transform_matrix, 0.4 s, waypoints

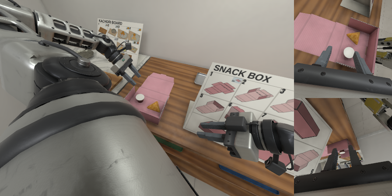R 316 69 968, -22 63 -74, -95 -33 0, 30. L 265 436 965, 41 -52 -75, -78 -62 0, 59. Base. Head 56 49. Camera 84 64 1287, 37 54 -76, 83 -56 0
right matrix: 0.239 -0.946 -0.220 0.316 -0.705 -0.325 0.631 0.069 -0.668 0.004 -0.744 0.968; gripper: 0.030
left matrix: 0.462 -0.785 0.413 0.265 -0.585 -0.620 -0.523 0.436 0.666 0.000 -0.746 0.965; gripper: 0.059
base: 0.000 0.000 0.000
head: 0.977 0.858

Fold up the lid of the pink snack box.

right matrix: 0.246 -0.943 -0.225 0.316 -0.703 -0.333 0.629 0.071 -0.668 0.004 -0.744 0.968
left matrix: 0.424 -0.823 0.378 0.294 -0.613 -0.568 -0.549 0.416 0.666 0.001 -0.746 0.965
base: 0.000 0.000 0.070
